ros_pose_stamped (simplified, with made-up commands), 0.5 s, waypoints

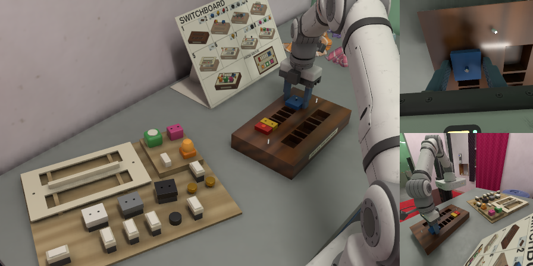R 575 -450 65, -2 1 -100, -99 -12 1, 53. Base. Camera -36 465 788, 59 -51 -62, -66 -75 -1
pose: {position: {x: 0.5753, y: -0.4497, z: 0.0645}, orientation: {x: 0.749, y: -0.662, z: -0.008, w: 0.003}}
gripper: {position: 0.0534}
base: {forward: 0.0000, left: 0.0000, turn_left: 0.000}

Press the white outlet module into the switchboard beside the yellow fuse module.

pose: {position: {x: 0.5749, y: -0.4465, z: 0.0863}, orientation: {x: 0.749, y: -0.663, z: -0.004, w: 0.002}}
gripper: {position: 0.0591}
base: {forward: -0.0002, left: 0.0000, turn_left: 0.000}
